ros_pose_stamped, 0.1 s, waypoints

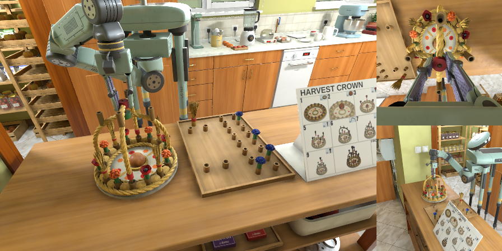R 611 1 261, 1 -1 -100, 16 -99 1, 27. Base. Camera 1153 221 522, -84 -4 -54, -3 100 -4
pose: {position: {x: 0.6109, y: 0.0010, z: 0.2607}, orientation: {x: 0.997, y: 0.081, z: 0.003, w: 0.004}}
gripper: {position: 0.0270}
base: {forward: 0.0000, left: 0.0000, turn_left: 0.000}

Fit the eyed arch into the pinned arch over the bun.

pose: {position: {x: 0.6110, y: -0.0008, z: 0.2513}, orientation: {x: 0.996, y: 0.086, z: -0.001, w: 0.004}}
gripper: {position: 0.0175}
base: {forward: 0.0000, left: 0.0001, turn_left: 0.000}
